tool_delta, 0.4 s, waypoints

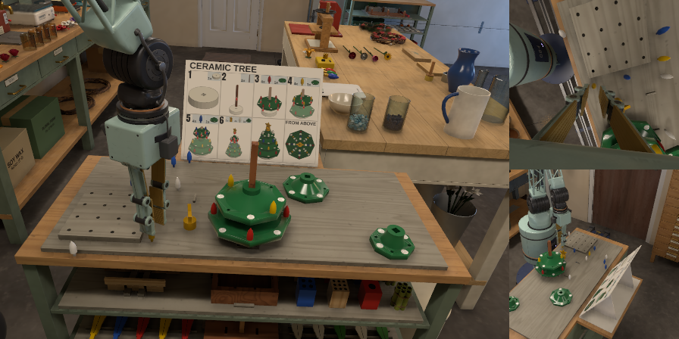R -182 536 652, 0 100 0, 39 0 92, 28. Camera 613, 3 52 85, 100 -6 0

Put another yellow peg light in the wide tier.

R497499526500500500481
